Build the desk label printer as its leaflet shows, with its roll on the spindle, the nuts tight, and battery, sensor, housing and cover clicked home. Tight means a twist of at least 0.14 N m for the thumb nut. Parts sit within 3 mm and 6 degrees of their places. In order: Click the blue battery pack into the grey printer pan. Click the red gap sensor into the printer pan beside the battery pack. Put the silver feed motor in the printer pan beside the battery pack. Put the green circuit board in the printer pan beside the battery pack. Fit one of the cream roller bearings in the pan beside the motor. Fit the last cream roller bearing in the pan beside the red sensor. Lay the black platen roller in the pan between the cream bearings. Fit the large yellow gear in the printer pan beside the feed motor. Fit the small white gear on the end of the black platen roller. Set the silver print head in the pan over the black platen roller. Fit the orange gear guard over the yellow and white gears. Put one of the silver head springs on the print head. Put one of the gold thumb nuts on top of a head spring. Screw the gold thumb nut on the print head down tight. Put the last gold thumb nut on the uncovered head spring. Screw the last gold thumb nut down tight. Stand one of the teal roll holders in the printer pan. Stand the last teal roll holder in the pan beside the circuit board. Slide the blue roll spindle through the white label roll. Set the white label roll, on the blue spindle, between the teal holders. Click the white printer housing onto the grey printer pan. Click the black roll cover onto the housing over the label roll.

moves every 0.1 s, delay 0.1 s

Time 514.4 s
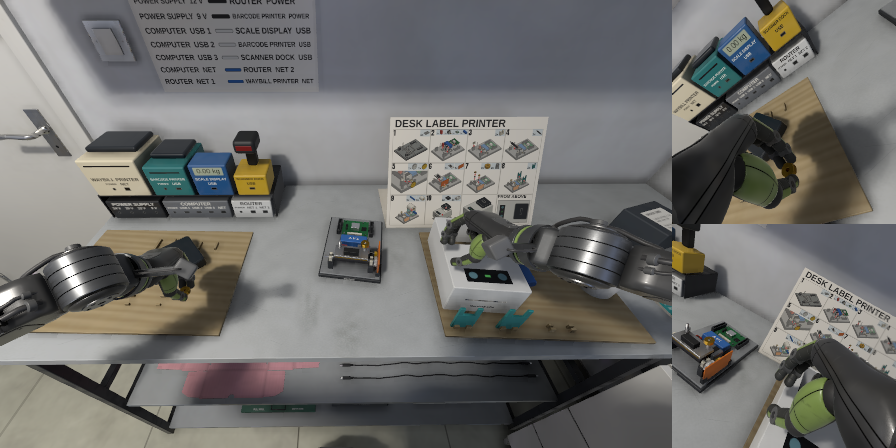C543 R558601340473593523492474596029t515525625i523569625m506569625r490540566l478539559e632553256 L426619328500600502513502401012t515468624i523442626m507441625r490458556l478459551e372572254 E500543

L543479516499483500500
L546484516500483500500e550517564
L548488517500483500500e550497561
L549492518500484500500e546477556
L548495519500484500500e545461550
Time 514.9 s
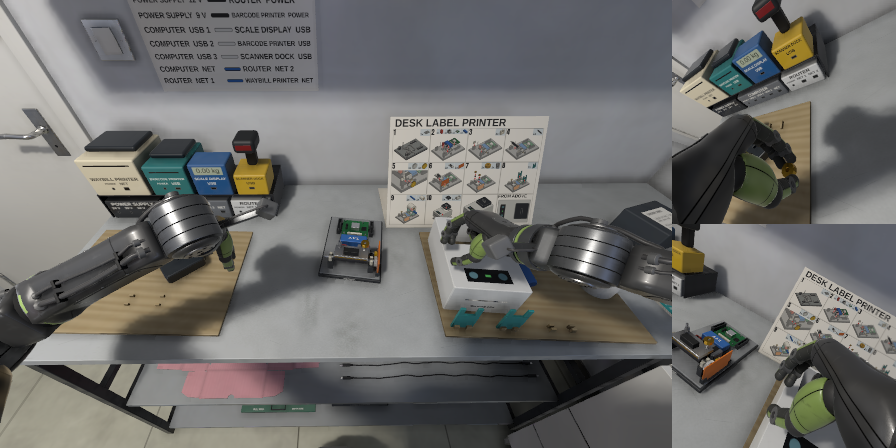C544 R558601340473593523492474596029t515525625i523569625m506569625r490540566l478539559e632553256 L451606338500600502546502411012t515468624i523442626m507441625r490457556l478459551e395582288 E500543

L546498520500484501500e548458543
L545499520501484500500e553464535
L545501519501483499500e555473527
L545502519500483499500e559477521
L543503518500483500500e560476515
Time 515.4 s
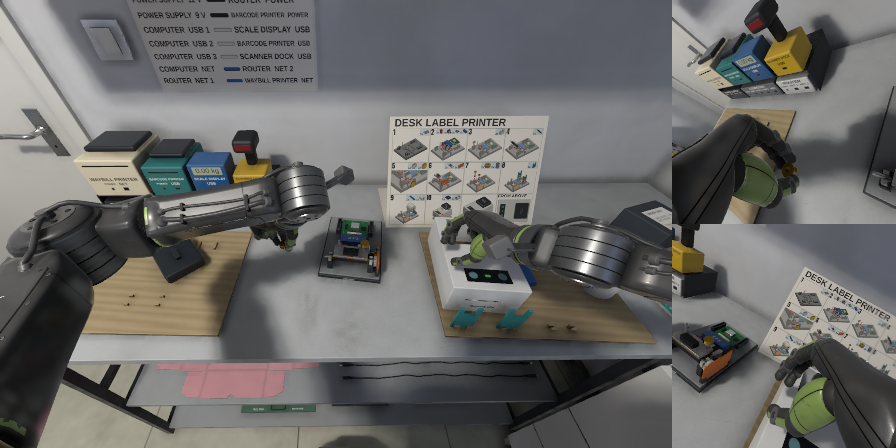C544 R558601340473593523492474596029t515525625i523569625m506569625r490540566l478539559e632553256 L477606349498600502572503430012t515468624i523442626m507441625r490457556l478459551e422563309 E500543

L540504517500483500500e560477509
Re500501501 L536505515501484499500e557483503
L531505514501484499500e554493499
L524506510501486499500e546501496
L516507506500490500500e534506494
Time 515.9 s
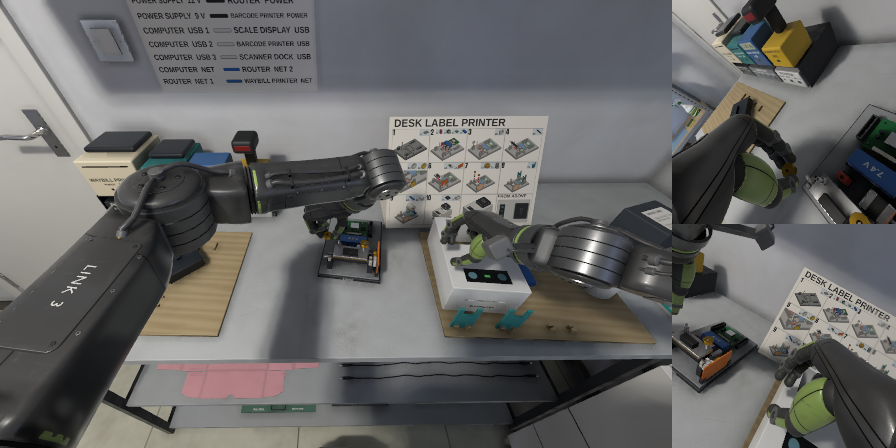C544 R558601340473593523492474596029t515525625i523569625m506569625r490540566l478539559e632553256 L498609359498600501590503457012t515468624i523442626m507441625r490457556l478459551e454554313 E500543

L509506504500494500500
L504505502501497500500
hold
L499500499
L499499499500500499500
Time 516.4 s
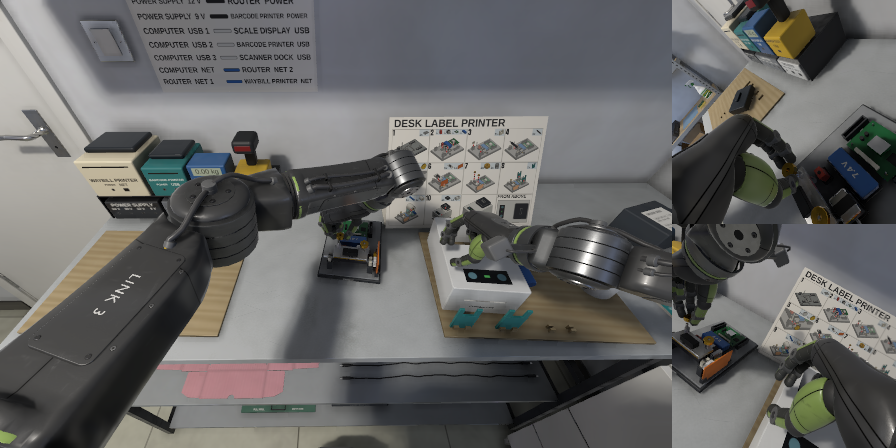C544 R557601339473593523492474596029t515525625i523569625m506569625r490540566l478539559e632553256 L504613361497600501594503467012t515468624i523442626m507441625r490457556l478459551e465556311 E500543

hold
hold
L498500499
L497501499
L497503499
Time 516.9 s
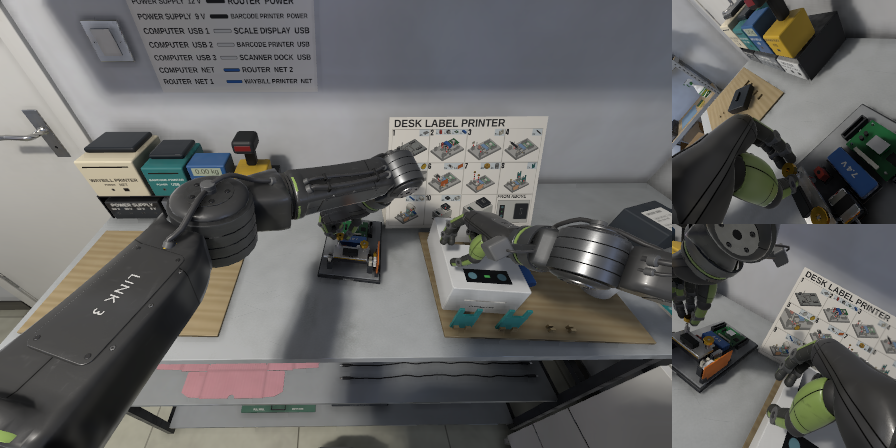C544 R557601340473593523492474596029t515525625i523569625m506569625r490540566l478539559e632553256 L503613361498600501594503467012t515468624i523442626m507441625r490457556l478459551e464557311 E500543

L498503498
L499503498
L499504499
L499505499
L499498499
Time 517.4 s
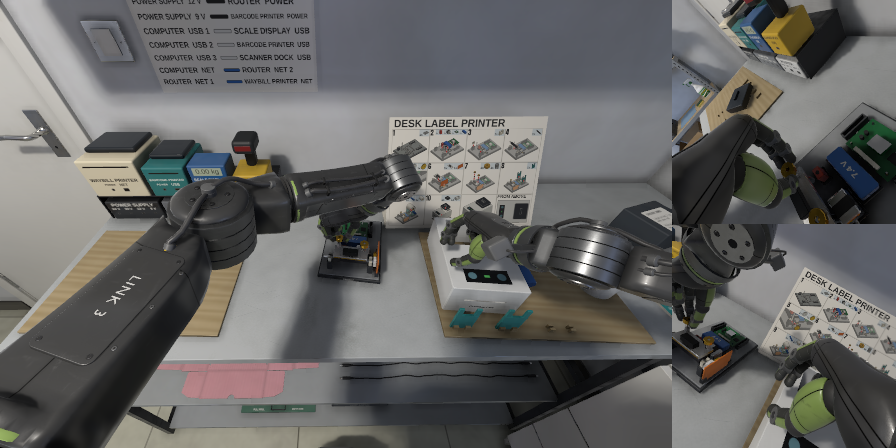C544 R557601340473593523492474596029t515525625i523569625m506569625r490540566l478539559e632553256 L503615361498600502594503467012t515468624i523442626m507441625r490457556l478459551e464558311 E500543

hold
hold
hold
hold
hold
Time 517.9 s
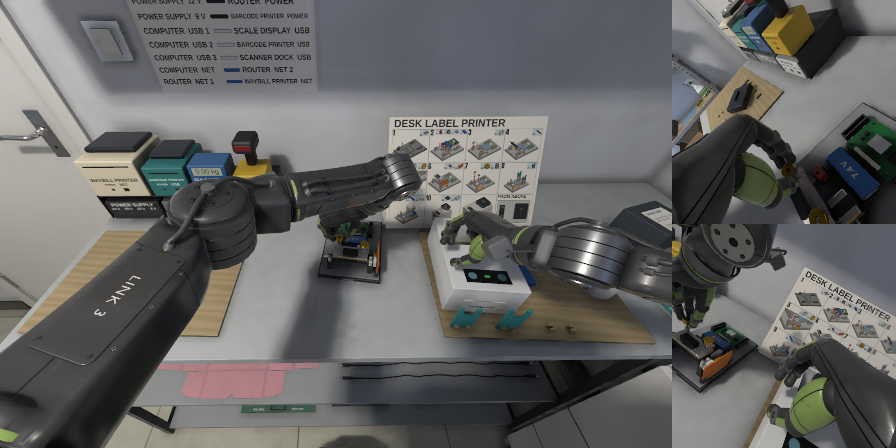C544 R558601340473593523492474596029t515525625i523569625m506569625r490540566l478539559e632553256 L503615361498600501594503467012t515468624i523442626m507441625r490457556l478459551e464558311 E500543

L498500499
hold
L498500498
L499499497
L500499497
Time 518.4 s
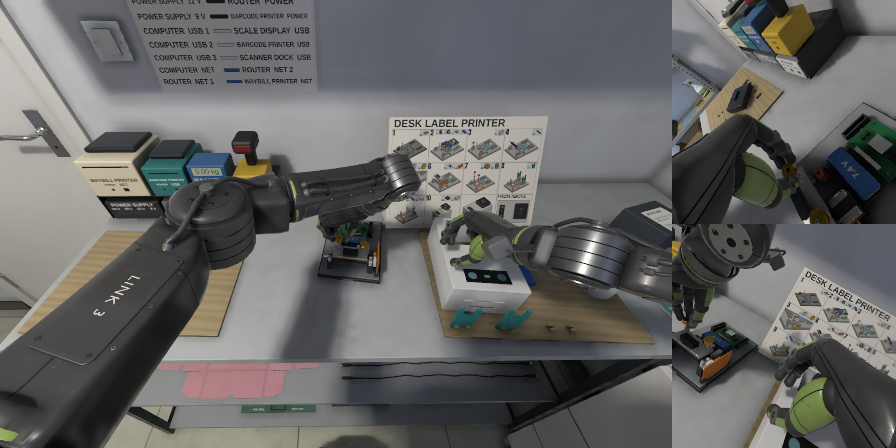C544 R557601340473593523492474596029t515525625i523569625m506569625r490540566l478539559e632553256 L503615361498600501594503467012t515469624i523442626m507441625r490457556l478459551e464558311 E500543

L501499498
L502499499
L502499500
L500499501
L499499501
